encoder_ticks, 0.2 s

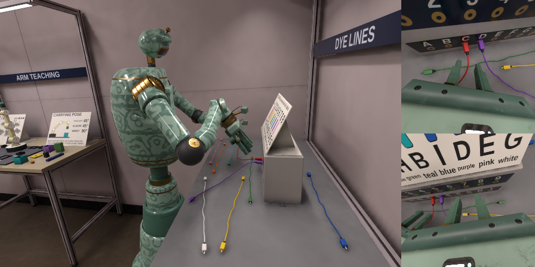R joints 36 45 -45 133 66 -126 114, 445 -242 208, 60 -15 -78, -25 -97 -1, 30. L joints 45 13 -66 92 47 -74 47, 492 -49 94, 47 -40 -79, -66 -75 -1, 30. Torso joints 434. Base. Camera 182 -1105 528, 6 96 -28, 99 -8 -8
2455,2563,1537,3558,2795,616,3341,30,2558,2199,1293,3095,2586,1201,2586,30,434,0,0,2048

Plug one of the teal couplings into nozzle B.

2455,2563,1537,3558,2795,616,3342,30,2572,2249,1275,3115,2665,1264,2448,30,434,0,0,2048
